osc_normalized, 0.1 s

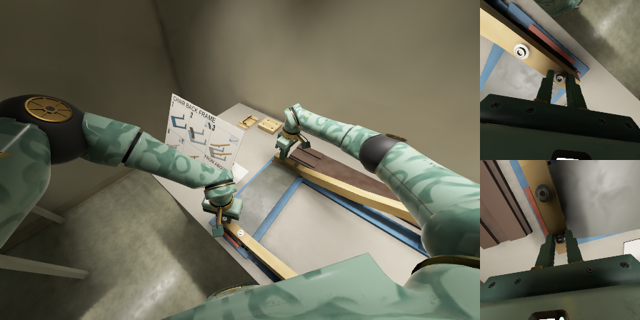R 567 -339 65, -1 0 -100, -50 86 0, 19. L 345 -21 67, -1 1 -100, 49 87 0, 22. Base. Head -14 49. Camera 130 -20 609, 64 -16 -75, -25 -97 0

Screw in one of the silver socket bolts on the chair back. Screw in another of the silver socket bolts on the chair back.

[-0.002, 0.003, -0.002, 0.001, 0.001, 0.339, 0.41, -0.003, 0.001, 0.001, 0.006, -0.002, 0.337, 0.53, 0.000, 0.000, 0.000, 0.000, 0.000]
